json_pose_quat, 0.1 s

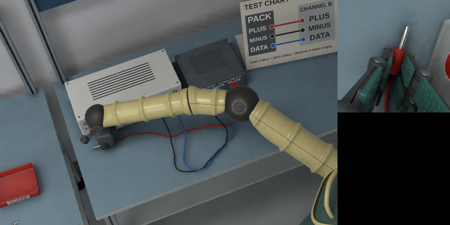R 924 198 23, 11 -6 -99, 88 -46 12, 15. Camera -40 609 1850, 42 -31 -85, -68 -73 -7
{"arm": {"position": [0.924, 0.198, 0.023], "rotation": [0.053, 0.855, 0.515, 0.034], "gripper": 0.015}}

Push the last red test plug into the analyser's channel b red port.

{"arm": {"position": [0.924, 0.198, 0.031], "rotation": [0.053, 0.857, 0.511, 0.033], "gripper": 0.000}}
